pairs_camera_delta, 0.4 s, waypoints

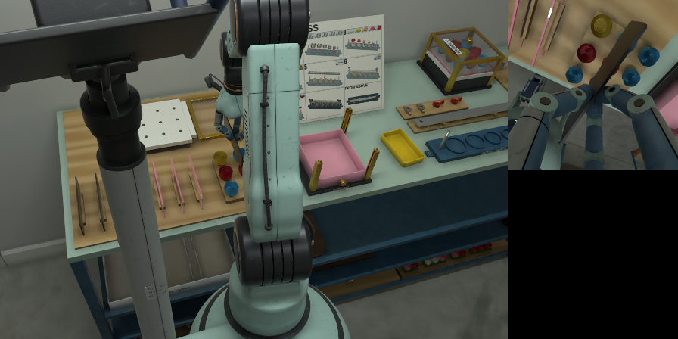R -51 -87 1186, -8 66 75, 95 -18 25, 0, tips 0 -8 147, 5 5 146, -5 5 146. Base. Camera 1030, 7 -65 -75

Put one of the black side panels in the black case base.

position x=+144 y=-27 z=+32 rotation rx=+0.1 ry=+0.3 rz=-0.3 grip=+22 thumb thumb_x=+2 thumb_y=+23 thumb_z=-15 index index_x=-21 index_y=-17 index_z=-18 middle middle_x=+24 middle_y=-16 middle_z=-20 | base forward=+0 left=+0 turn_left=+0.0
